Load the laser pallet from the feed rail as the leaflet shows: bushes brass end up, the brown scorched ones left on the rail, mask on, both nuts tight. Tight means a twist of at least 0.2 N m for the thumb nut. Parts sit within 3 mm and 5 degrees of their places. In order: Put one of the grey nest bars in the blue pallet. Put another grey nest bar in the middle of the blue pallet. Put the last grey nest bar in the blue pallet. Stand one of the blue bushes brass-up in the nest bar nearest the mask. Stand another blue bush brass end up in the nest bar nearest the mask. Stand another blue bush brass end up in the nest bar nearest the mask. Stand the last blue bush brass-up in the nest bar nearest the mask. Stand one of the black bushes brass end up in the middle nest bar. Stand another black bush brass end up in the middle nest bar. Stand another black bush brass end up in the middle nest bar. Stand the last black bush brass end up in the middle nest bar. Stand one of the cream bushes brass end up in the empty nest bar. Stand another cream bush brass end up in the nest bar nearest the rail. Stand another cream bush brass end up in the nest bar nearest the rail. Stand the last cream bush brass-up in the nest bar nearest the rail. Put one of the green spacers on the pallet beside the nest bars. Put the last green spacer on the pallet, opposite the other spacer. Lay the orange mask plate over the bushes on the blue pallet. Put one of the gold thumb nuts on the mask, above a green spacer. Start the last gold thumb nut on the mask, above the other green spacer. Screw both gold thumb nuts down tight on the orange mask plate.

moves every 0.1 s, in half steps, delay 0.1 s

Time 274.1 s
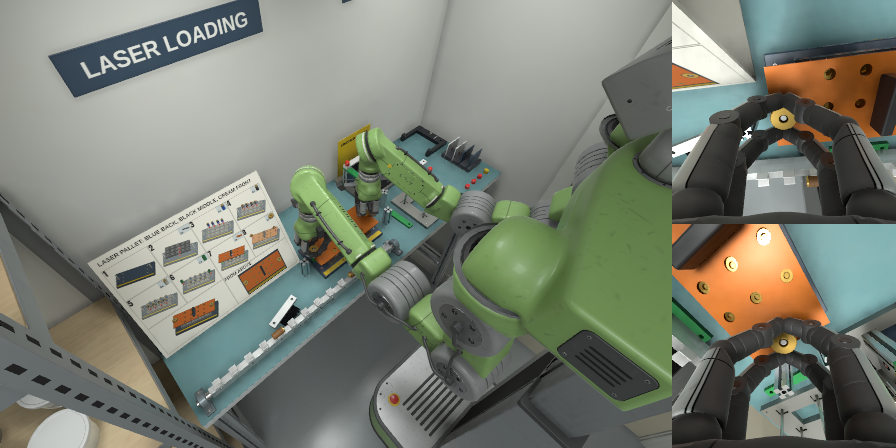C552 R526709424499600500489500599000t519495645i518506645m482507645r482496645e590673389 L488709389500600500583500555000t519505646i518494647m482494646r482505646e535662330

Rt500509495i500486493m500485493r500514493
Rt500507497i500489495m500488495r500511495 Lr500485493
Rt500508496i500488494m500487494r500512494
Rt500509496i500487494m500486494 Lt500494497i500511495m500510495r500490495
R501498498500494500500t499505497i500492496m500491496r500507496 L503496500500494500500t500499500i500503499m500503499r500497499
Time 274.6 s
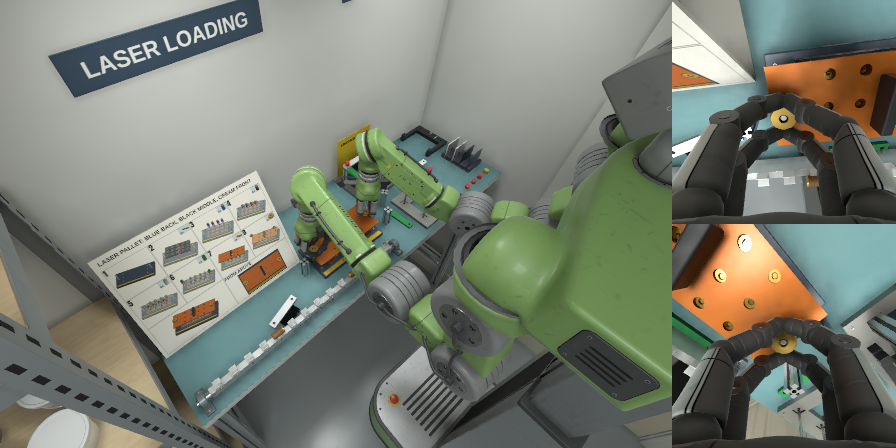C552 R526709424499600500500500600000t519495646i518506645m482507646r482496645e590674389 L488709389500600500583500556000t519505646i518494647m482494646r482505647e535662330

R501500498500482500500t499497499i500501499m500500499r500498499 L503494500500482500500t500504500i500497500m500497500r500504500
R501500498500444500500t499492501i500507501m500506501r500491501 L501494498500444500500t499508500i500492500m500493500r500509500
R502498497500406500500t500492501i500507501m500507501 L501492498500406500500
R502498497500390500500t500494501i500506501m500506501r500492501 L501492498500390500500i500493500m500495500r500507500
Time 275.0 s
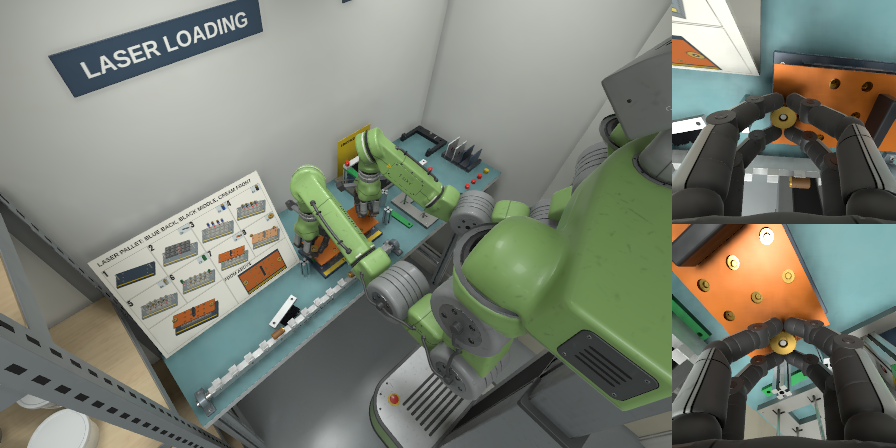C552 R526709424500600500470500595004t518490646i518509646m482509646r482491646e590673389 L488708389500600500562500578005t518511646i518490646m482489647r482510646e535663330

R503500500500386500500r500496501 L501494498500386500500r500503500
R503498500502386501500 L501496498500384500500i500499500m500499500r500501500e495510506
R503498500502386501500e504490498 L503498500499386502500e498500503
R503498500500386500500r500501500e499500502 L503500500499386502500e498498503
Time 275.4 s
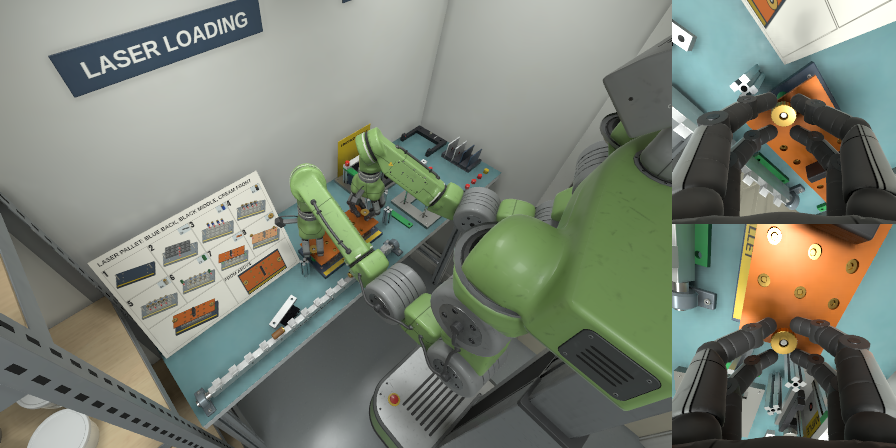C552 R526709423499600500408499538012t518486646i518514646m482514646r482485647e591670388 L487707389500600500480500598012t518514646i518485646m482486647r482514646e534666331

R503500500500386500500r500501500 L503500500500386500500
R501498498500386500500e499496502 L503498500500386500500e498502503
R501498498501386498500e496502502 L501498498500386500500e499494502
R501498498502386501500e494504501 L501498498500386500500e499496502
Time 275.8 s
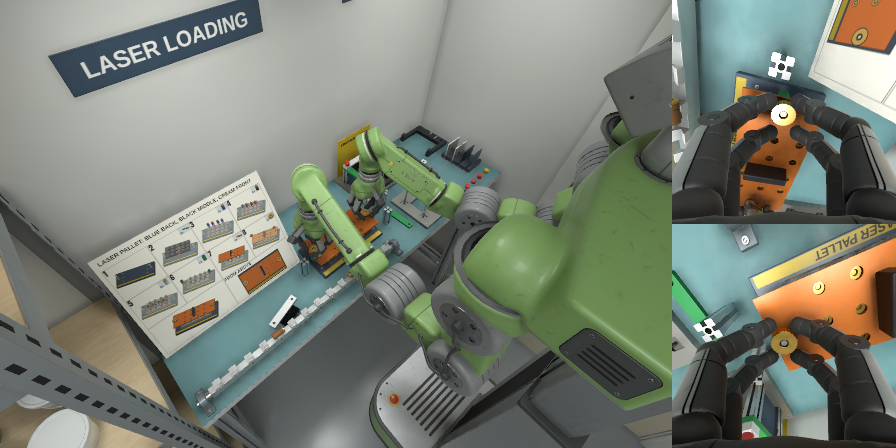C552 R526709423500600500411499454012t518486646i518514646m482514647r482486647e592669388 L488707389500600500412500548012t518514646i518486647m482486647r482514646e534667331

R503498500502386501500e499506502 L501498498500386500500e498500503
R503498500500386500500e499506502 L503498500500386500500e498500503
R501498498500386500500e496502502 L503498500500386500500e498500503
R501498498502386501500e498500503 L501498498500386500500e499500502
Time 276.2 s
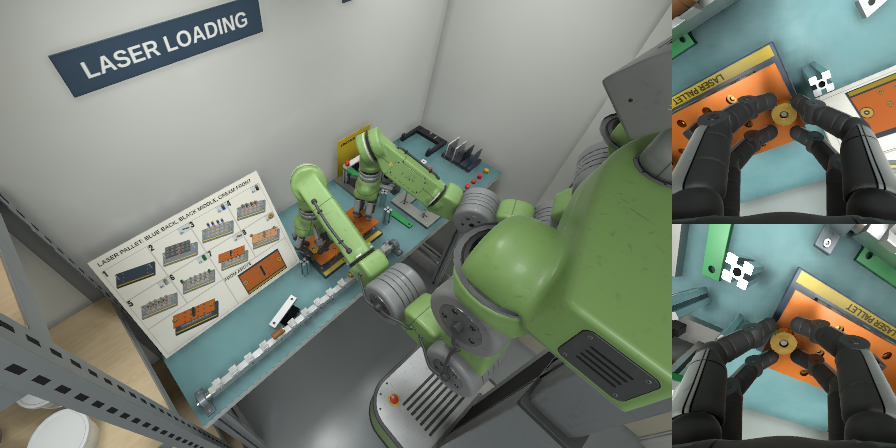C552 R526709423499600500478499402012t518486646i518514646m482514647r482486647e591670388 L488707389500600500407500463012t518514646i518486647m482486647r482514646e534666331

R503500500503386500500e499500502 L501498498500386500500e499500502
R503500500503386500500e496500502 L502500497500386500500e499500502
R501498498500386500500e497500500 L503500500500386500500e499500502
R501498498500386500500e499500502 L503498500500386500500e498500503
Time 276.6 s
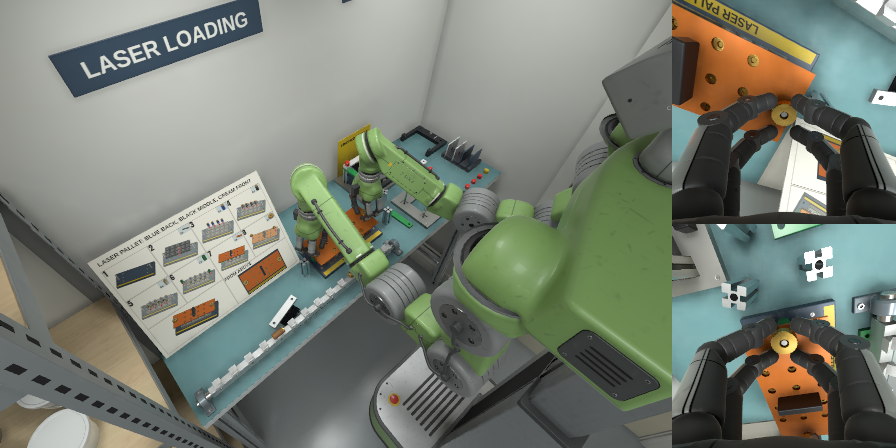C552 R526709423500600500561500421012t518486646i518514646m482514647r482486647e591670388 L488707389500600500468500405012t518514646i518486647m482486647r482514646e534666331

R503498500500386500500e500500500 L501498498500386500500e498500503
R503498500502386501500e497500500 L501498498500386500500e499500502
R503498500502386501500e500500500 L503498500500386500500e499502502
R504500498500386500500e500500500 L503498500500386500500e499502502
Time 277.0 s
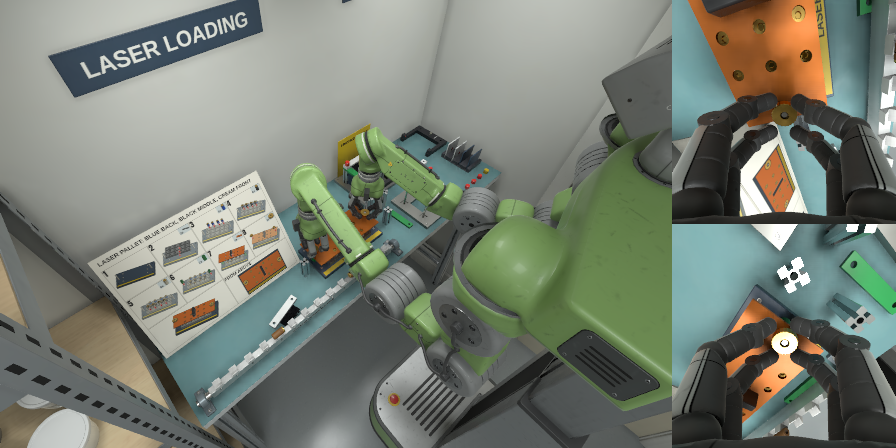C552 R526709424499600500600501496012t518486646i518514646m482514647r482486647e591670388 L488707389500600500552500415012t518514646i518486647m482486647r482514646e534666331

R503500500500386500500 L501500498500390500500
R501498498502386501500 L501506498500406500500
R501498498502386501500 L501510498500428500500
R503498500500386500500e501490498 L503506500500460500500e500508500
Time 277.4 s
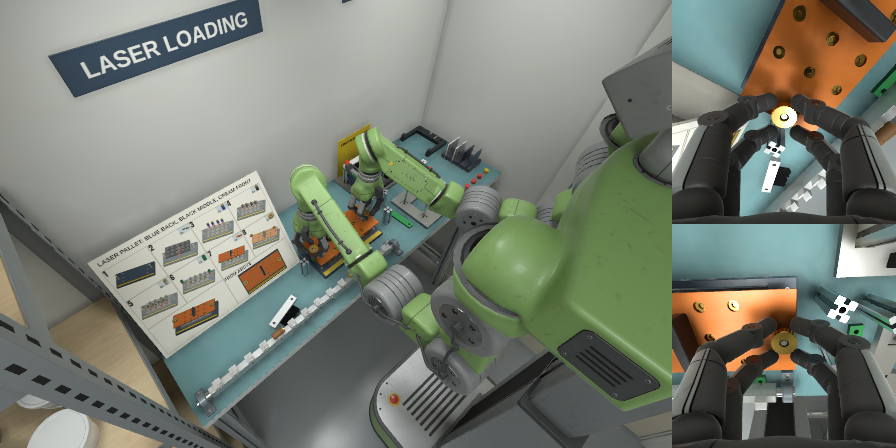C552 R526709423499600500567500574012t518486646i518514646m482514647r482486647e592668388 L488708389501600500597499475012t518514646i518486647m482486647r482514646e533669332

R503498500500390500500
R503498500502406501500
R502498497500428500500 L502500497
R501498498500460500500
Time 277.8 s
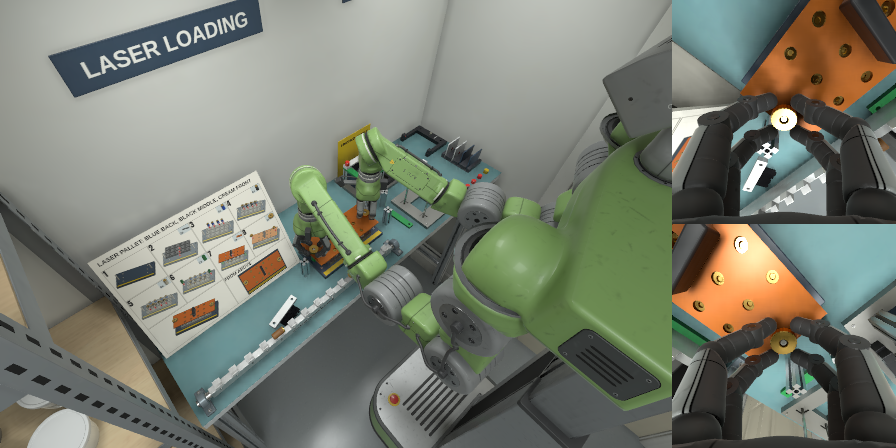C552 R526709424500600500497500600012t518486646i518514646m482514647r482486647e593665388 L488709389501600500599499486012t518514646i518486647m482486647r482514646e533670332

Re504462498 Le499502502
hold
hold
R503502500500506500500t500502500i500498500m500497500r500503500 L503498500499504502500t500498500i500503500m500503500r500497500
